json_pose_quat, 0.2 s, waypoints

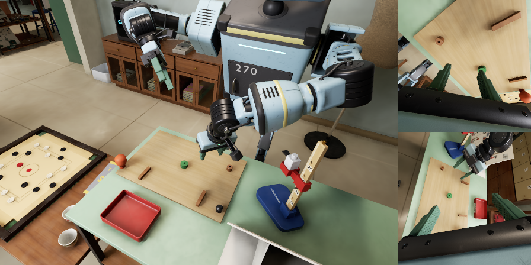R 427 -243 305, 37 65 -66, 73 24 64, 110. L 495 -32 125, -24 -20 -95, 73 -69 -4, 56. Base. Camera 986 136 638, -71 -31 -63, -44 90 4
{"right": {"position": [0.427, -0.243, 0.305], "rotation": [0.007, -0.460, -0.787, -0.411], "gripper": 0.110}, "left": {"position": [0.495, -0.032, 0.125], "rotation": [0.042, 0.905, 0.395, -0.153], "gripper": 0.056}, "base": [0.000, 0.000, 0.000]}

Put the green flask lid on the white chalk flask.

{"right": {"rotation": [0.008, -0.460, -0.786, -0.413]}, "left": {"position": [0.503, -0.082, 0.089], "rotation": [0.070, 0.892, 0.414, -0.170]}}
